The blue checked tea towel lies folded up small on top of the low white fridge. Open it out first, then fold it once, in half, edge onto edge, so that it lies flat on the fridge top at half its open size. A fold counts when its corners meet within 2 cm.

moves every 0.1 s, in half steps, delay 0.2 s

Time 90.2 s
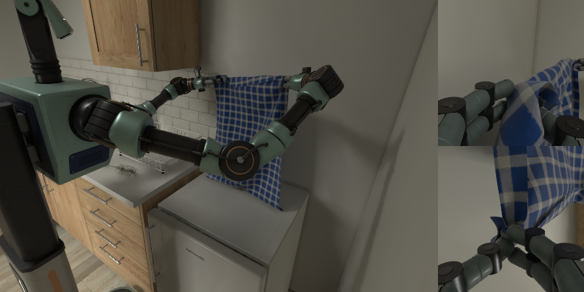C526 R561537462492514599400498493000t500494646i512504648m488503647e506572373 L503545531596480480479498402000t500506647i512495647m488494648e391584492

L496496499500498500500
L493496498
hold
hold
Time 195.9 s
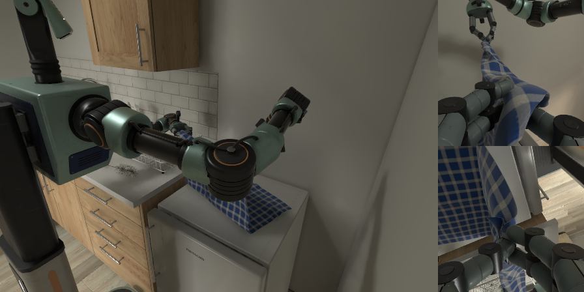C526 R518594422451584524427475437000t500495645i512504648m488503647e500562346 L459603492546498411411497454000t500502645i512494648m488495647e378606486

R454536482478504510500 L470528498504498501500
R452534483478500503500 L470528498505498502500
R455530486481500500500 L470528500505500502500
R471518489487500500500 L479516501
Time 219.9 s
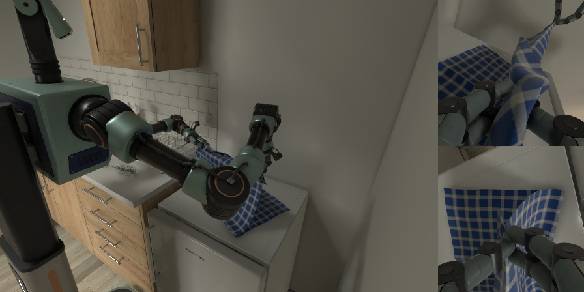C526 R534614429503599512420510441000t500495645i512504648m488503647e498582355 L481624507570532436449459424000t500502645i512495648m488496647e382600489

R448462471500502532500 L445464468495516479500
R446464472498500532500 L445464468496518476500
R447470474497500533500 L446468472496516476500
R447474476495500534500 L443472475497516478500
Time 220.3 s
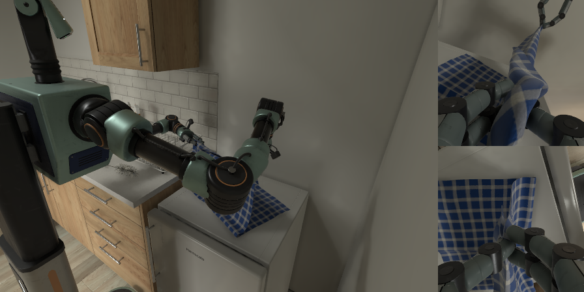C526 R526609425486598512418496442000t500495645i512504648m488503647e499574350 L473618502568522429438464430000t500502645i512495648m488496647e378606486

R447480476494502532500 L441476476497516478500
R447484476493502530500 L442480478499514479500
R459488478497506533500 L454486482501510485500
R471492484500512536500 L466490488501506491500
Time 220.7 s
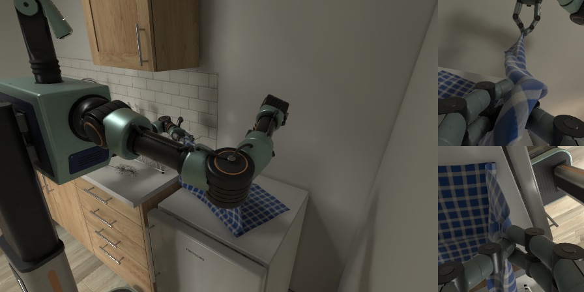C526 R515604421464593509422475443000t500494646i512504648m488503647e499567347 L461613497562509422426473438000t500502645i512495648m488496647e373612483

R479496488500514538500 L476492491500504494500
R479498488500514538500 L478492493502504493500
R479498488500514538500 L478492493502506493500
R479496488500514536500 L476492491502506493500
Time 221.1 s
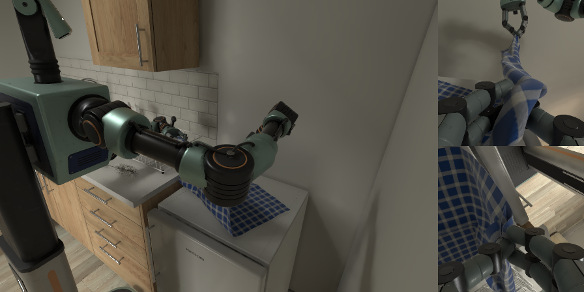C526 R509603418442580512427455449000t500494646i512504648m488502646e499565345 L454611495559506420422479441000t500502645i512495648m488495647e370616480

R477496489499512534500 L476494491502504493500
R477496489500510530500 L476494491502502493500
R477498489499508528500 L477494493502502493500
R477498489496508527500 L477494493504504494500
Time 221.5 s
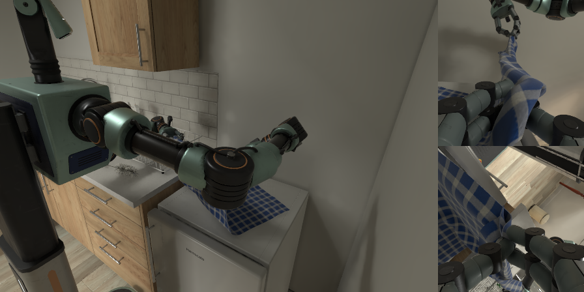C526 R505602416425563518436437456000t500494646i512504648m488502646e498565344 L450610493557505418419484443000t500502645i512495648m488495647e368617479

R477498489497508528500 L478494493504504494500
R477498489497508528500 L476496491504502494500
R465504485493506530500 L464502487506502494500
R456508481490502527500 L454508482508502493500
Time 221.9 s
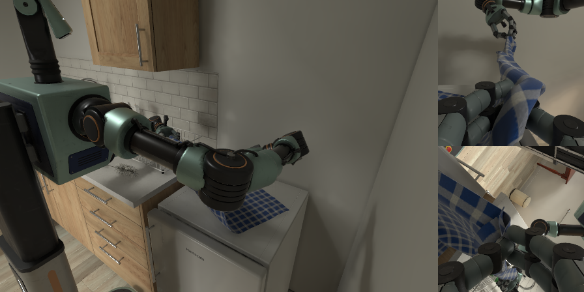C526 R501602415415547522448424461000t500494646i512504648m488502646e497566343 L446609492556504417418489444000t500501645i512495648m488495647e366619478

R459514485490492508500 L456514483509502495500
R468518488491484486500 L464520489506500500500
R474520492490480476500 L471522491504500501500
R477520493490482476500 L476522491503500501500
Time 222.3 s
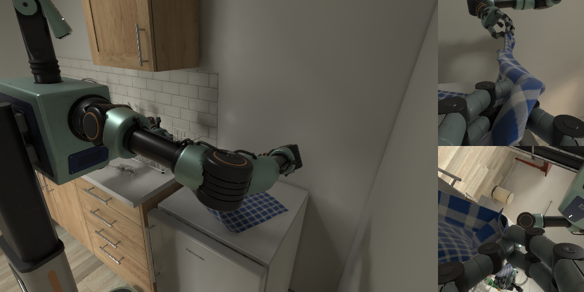C526 R494605412409538518458416465000t500494646i512504648m488502646e497565342 L438611489555507417417495444000t500501645i512495648m488495647e360623475

R484512495494488483500 L483514493503500501500
hold
hold
hold
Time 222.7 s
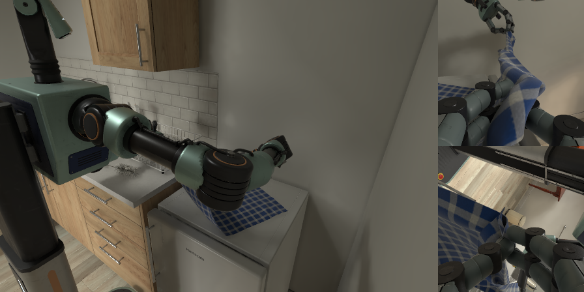C526 R491609411414551506450421465000t500494646i512504648m488502646e497565342 L434616487555510417417495444000t500501645i512495648m488495647e356625472

hold
hold
hold
hold
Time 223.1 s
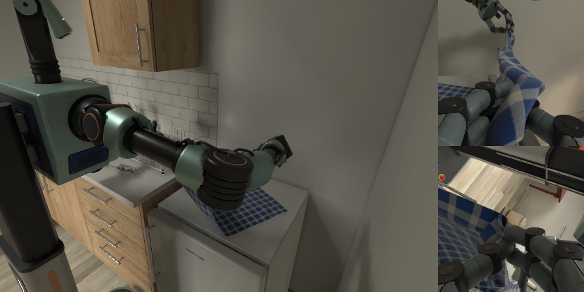C526 R491609411414551506450421465000t500494646i512504648m488502646e497564342 L434616487555510417417495444000t500501645i512495648m488495647e356625472

hold
hold
hold
hold
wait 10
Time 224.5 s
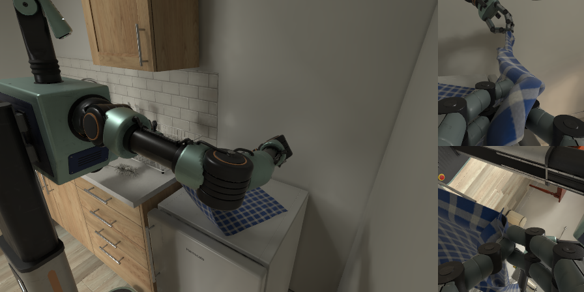C526 R491609411414551506450421465000t500494646i512504648m488502646e497564342 L434616487555510417417495444000t500501645i512495648m488495647e356625472

hold
hold
hold
hold
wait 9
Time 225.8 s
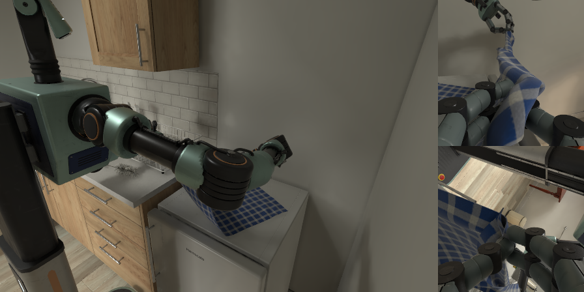C526 R491609411414551506450421465000t500494646i512504648m488502646e497564342 L434616487555510417417495444000t500501645i512495648m488495647e356625472

hold
hold
hold
hold
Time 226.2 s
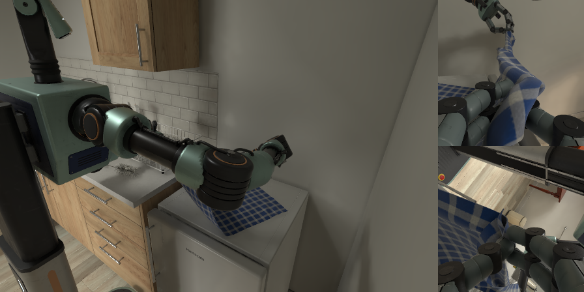C526 R491609411414551506450421465000t500494646i512504648m488502646e497564342 L434616487555510417417495444000t500501645i512495648m488495647e356625472

hold
hold
hold
hold
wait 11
